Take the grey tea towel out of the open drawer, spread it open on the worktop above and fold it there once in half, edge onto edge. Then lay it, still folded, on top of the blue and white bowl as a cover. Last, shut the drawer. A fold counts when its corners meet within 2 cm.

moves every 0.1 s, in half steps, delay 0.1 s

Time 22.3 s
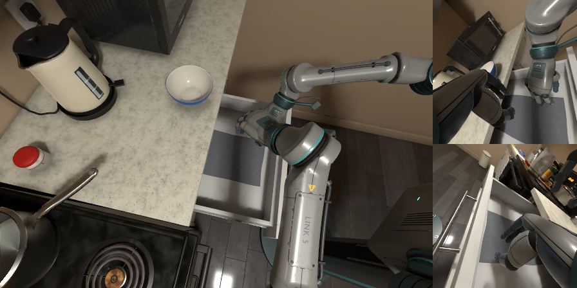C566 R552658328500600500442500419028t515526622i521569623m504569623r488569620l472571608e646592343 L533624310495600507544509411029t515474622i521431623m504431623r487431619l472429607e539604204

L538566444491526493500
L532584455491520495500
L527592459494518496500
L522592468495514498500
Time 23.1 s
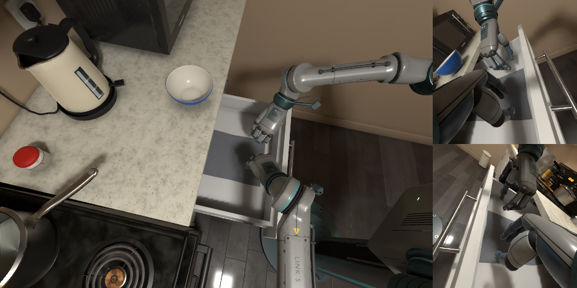C566 R552658328500600500442500419028t515526622i521569623m504569623r488569620l472571608e646592343 L544658294500600500521500402029t515474622i521431623m504431623r487431619l472429607e546613183

hold
hold
L500500500
hold
R500508500 L500506500
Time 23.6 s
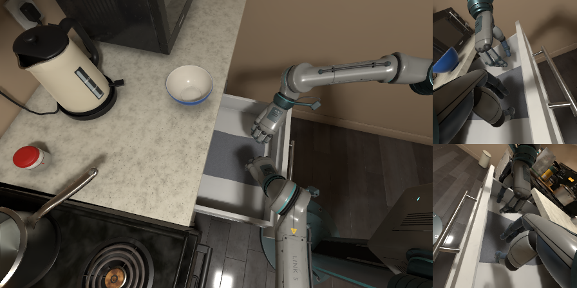C566 R552658328500600500442500419028t515526622i521569623m504569623r488569620l472571608e646592343 L544660294500600500522500402029t515474622i521431623m504431623r487431619l472429607e546614183

R502520499 L501516502
R502536499 L501530504
R502548499 L500542504
R501554497 L500548504
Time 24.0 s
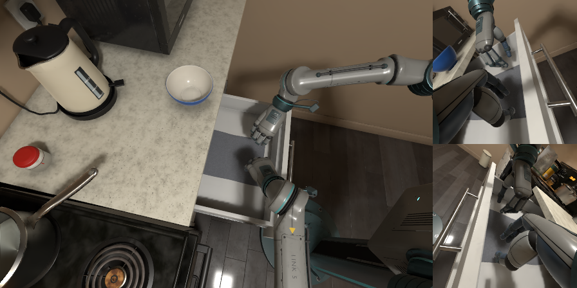C566 R552664328500600500442500419028t515526622i521569623m504569623r488569620l472571608e646595343 L544665294500600500522500402029t515474622i521431623m504431623r487431619l472429607e545614184

R501552497 L501546504
R504544499 L501538504
R502532499 L501530502500500500500
R500524500 L500524500
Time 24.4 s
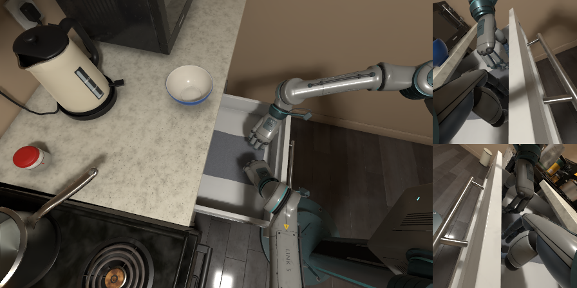C566 R553674328500600500442500419028t515526622i521569623m504569623r488569620l472571608e645599344 L544674295500600500521500402029t515474622i521431623m504431623r487431619l472429607e545616185

R498516501 L500518500
R500514500m500501500 L499516498
L498516501t501499500i500498500r500503500l500503500
Lt501494499i499500500m500501500r500504500l500504500
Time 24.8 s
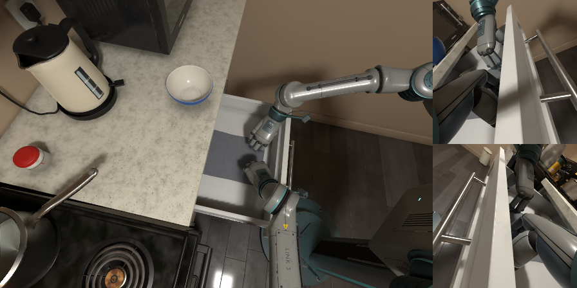C566 R553676328499600500441500419028t515526622i521569623m504568623r488569620l472571608e644600344 L545675295499600500521501402028t514474621i521430623m504431623r487431619l472429607e544616186

Lt502489498i499504500m500503500
Lt502484496i500508499m500504499
Lt502487496i500507499m500504499r500501500
R500514500t499501500 L499514496t501493498i500505499m500504500r500502500l500502500
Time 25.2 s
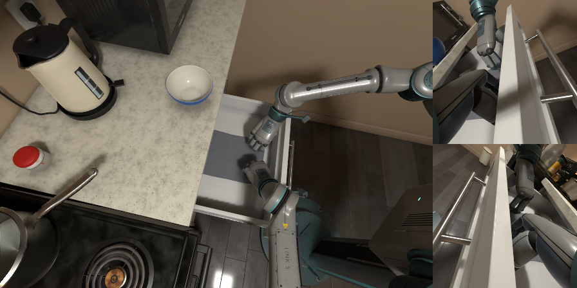C566 R553676328500600501441500419028t515526622i521569623m504569623r488569620l472571608e644600344 L544676295499600501521501402012t516461618i521435622m504434621r487435619l472432608e544616186

Rm499501500 Lt500502502i500501500m500502501r500503500l500503500
Lt499506503m500501501
Lt499507503i500499501r500502500l501502500
Rm500501501 Lr500502500l500502500
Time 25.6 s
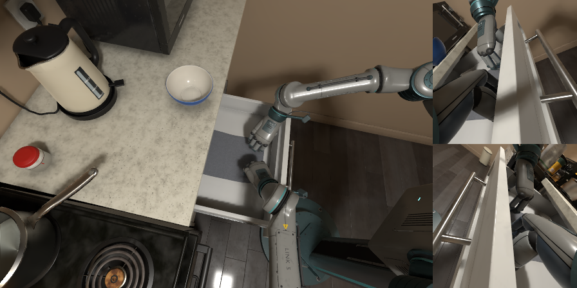C566 R553676328500600501441500419028t515526622i521569623m504569622r488569620l472571608e644600344 L545676295499600502521502402011t516461619i521436622m504435622r487437619l472435608e545616185

Lt499504501l500502500
Lm500502501r500502500l500502500
Rt500504500i500496500m500496500r500494500l500493500 Lt500501501i500501500
L497514499t501496499i500503499m500504500
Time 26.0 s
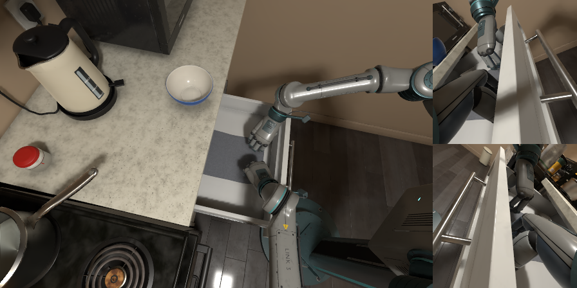C566 R553676328499600500442500419027t515527622i521568623m504569623r488568620l472569608e644600344 L545676295499600502521502402014t515464620i521435623m504435622r487440619l472438608e545616185

R499514498t500504500i500495500m500496500r500494500 Lt501492498i500505499
Rt500503500i500495499m500496500r500494500l500496500 L498514501i500504499m500505499r500501500l500501500
R500514500t501503500i500495499m500496500r500494500l500496500 L500514500
R500514500t501503500m500501500r500494500 L500514500i500502500l500501500
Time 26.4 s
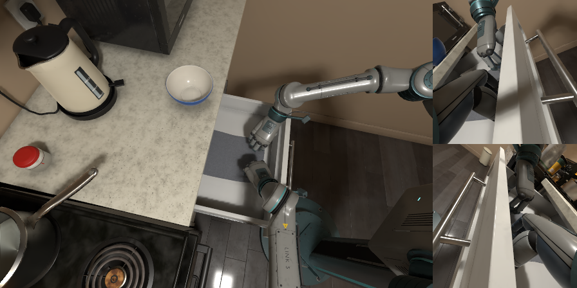C566 R553676327499600500442500419018t514531621i521561622m504566623r488559620l472562608e644600344 L544676296499600502521502402002t516457618i521440622m504438622r487441619l472439608e544616186

R500514500t501503500i500499500m500501500r500494500l500496500 Lt500499500r500501500l500501500
R501514497t500503500r500494500 Lt500499500
Rr500494500l500496500 L500512500t500497499i500502499m500503500r500502500l500502500
R499514496t501498501i500499500r500494500l500496499 Lm500504500r500502500l500502500
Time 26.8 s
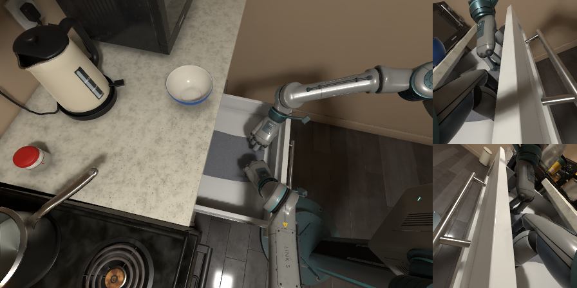C566 R553676327499600500441500419015t514533621i521560622m504566622r488552620l472558608e644599344 L545676296499600501521502402000t516456619i521442622m504440621r487442619l472440608e544616186

Rt501499501i500503501r500497500 L500512500i500502499l500502500
R499514496t501505499i500501500m501500500r500510500l500506500 L500512500
Rt502510497i500497499m500498499l500506501 L500512500m500501501
R500516496t502513496i500495499m500497500 L501512502i500502500
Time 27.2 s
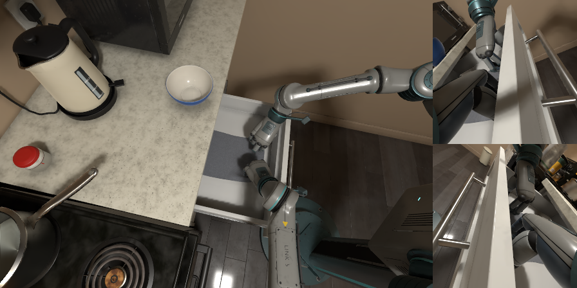C566 R552676326500600501442500419011t515537620i521560622m504565622r487557620l472560607e644599344 L545676297499600501521501402000t516456618i521442621m504443621r487444619l472442608e544616187

Rm500498500
R502512499
R502512499t501504499i500497499m500499500r500498499l501498500 L501512502t500496499i500503499m500500501r500501500l500501500
Rm500498501 Lt500495499r500502500l500502500
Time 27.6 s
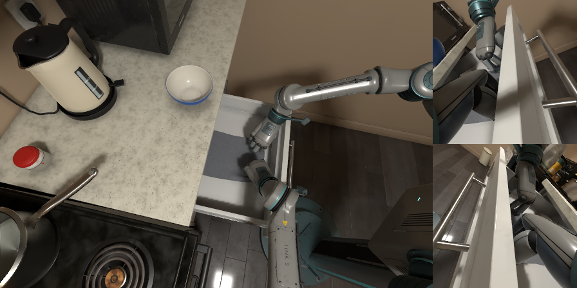C566 R552676325499600500441500419002t516543619i521557622m504562621r487559620l472561608e644599344 L545676297499600501521501402000t516456619i521443622m504445621r487444619l472442608e544616187

Rr500498500 Lm500500501
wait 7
L502510499
R501508502 L502508499
R501504502 L500504500
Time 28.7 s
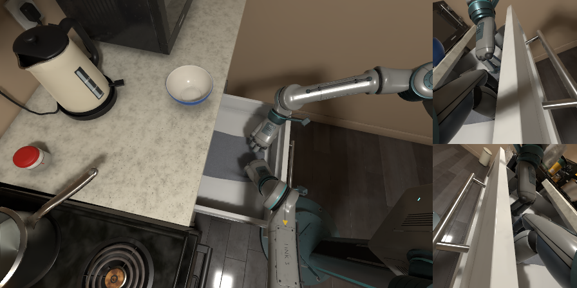C566 R552676325499600500442500419001t516544619i521558622m504561621r487558620l473559608e644599344 L545676297499600501522501402000t516455619i521442622m504445621r487445619l472444607e543616188

R501500502 L499500498
R501498502 L499496498
R501492502 L500492500
R498480501 L498482501
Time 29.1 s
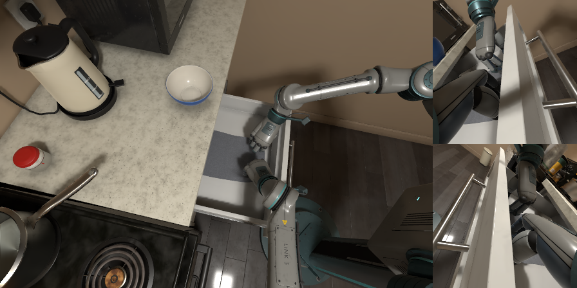C566 R552676326500600500442500419001t516544619i521558622m504561622r487558620l473559608e644599344 L545675297500600500521500402000t516455619i521441622m504444622r487446619l472444607e544616187

R496470500 L496472501
R492462501 L492462501
R490458502 L490456502
R490454502e499490496 L490454502e500498500
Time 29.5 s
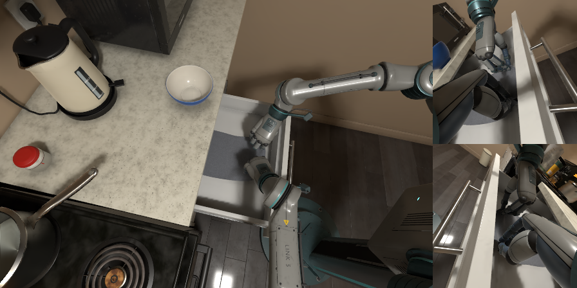C566 R551668326500600500442500419001t516544619i521558622m504561622r487558620l473559608e644596343 L544668297500600500522500402000t516455619i521441622m504444622r487446619l472444607e544615187

R492458501e499490496 L490456502
R493464503 L492464501
R494474500 L494474502
L498488501
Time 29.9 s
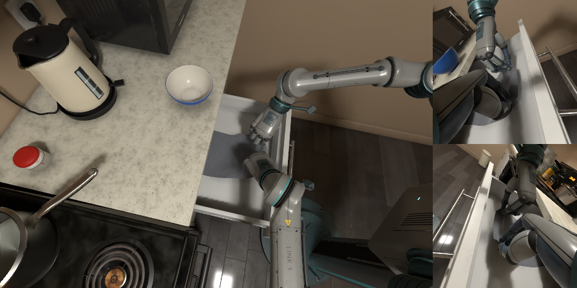C566 R549659326500600500442500419001t516544619i521558622m504561622r487558620l473559608e643593341 L542659298500600500522500402000t516455619i521441622m504444622r487446619l472444607e544613187

R498496501
R500500500 L500500500
hold
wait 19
R494492500499502503500 L493490499502498499500
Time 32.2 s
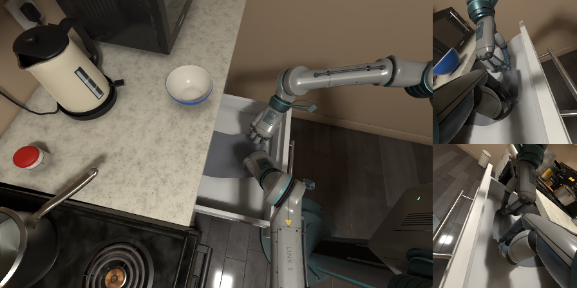C566 R549659326500600500442500419000t516544619i521558622m504561622r487558620l473559608e643593341 L541659298500600500522500402000t516455619i521441622m504444622r487446619l472444607e544613187

R487480499495506504500 L486480497503496501500
R474462495492512507500 L476464494505494502500
R465448493491518510500 L467448492510490503500
R456434492489522511500 L458434487512488504500
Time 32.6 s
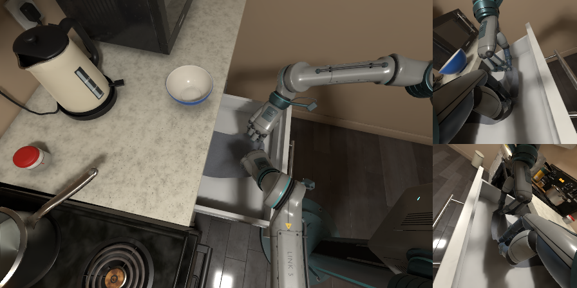C566 R543651325495600495435493424000t516544619i521558622m504561622r487558620l473559608e643591340 L536651297499600505526505404000t516455619i521441622m504444622r487446619l472444607e545612185

R451426491486524514500 L454426486512486504500
R449426490485526517500 L452426487513486506500
R451434490485526517500 L452434487513486506500
R452444489486526519500 L451444485513486506500
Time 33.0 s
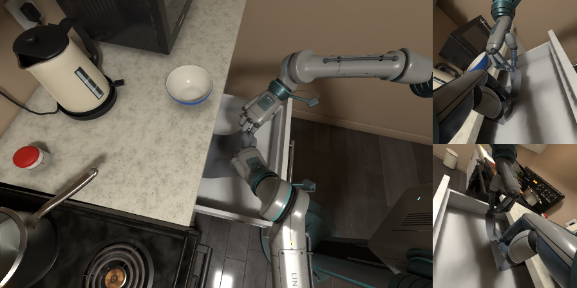C566 R532635323482598487423478440000t516544619i521558622m504561622r487558620l473559608e642588338 L526635294494599514536515408000t516455619i521441622m504444622r487446619l472444607e547611181

R456458487489524522500 L453458484513486506500
R460470486490524523500 L454468486513486506500
R462478485488526524500 L455476485513486506500
R464482484488526524500 L455480484512486508500
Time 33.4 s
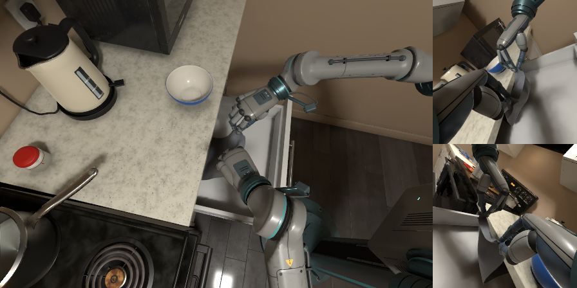C566 R522628320464592484419461458000t516544619i521558622m504561622r487557620l473559608e643586338 L515628291488597523544526414000t516455619i521441622m504444622r487446619l472444607e549611178

R464484484491526525500 L455482484512486508500
R464484484491524525500 L455482485512486508500
R461486483491524525500 L455484485511486506500
R455492485490524523500 L449488490511488506500
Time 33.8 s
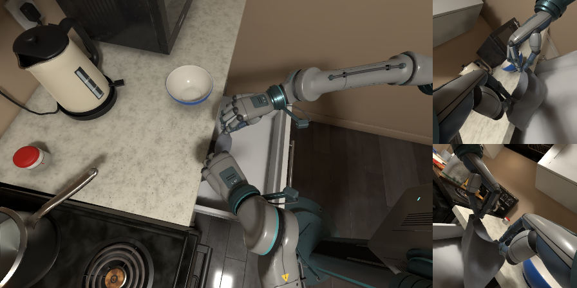C566 R513624317445582486421443477000t516544619i521558622m504561622r487557620l473559608e643586337 L505624288480593529551536422000t516455619i521441622m504444622r487446619l472444607e551612175

R451500490492524523500 L441498493510488504500
R441510493496524521500 L432510497508490503500
R436518497497522520500 L427518501506492504500
R433524499498520518500 L424524504504492505500
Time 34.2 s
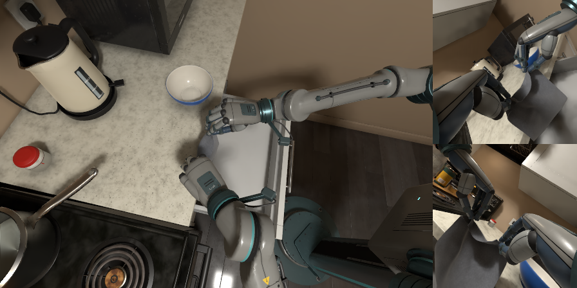C566 R501625315431572493428431493000t516544619i521558622m504561622r487557620l473559608e635592333 L491625287475591533556542428000t516455619i521441622m504444622r487446619l472444607e550612177

R434530501498520518500 L426528508501492504500
R441534502499516513500 L436532508503494501500
R449536503499510509500 L447536506503496501500
R463532504500506506500 L461534505
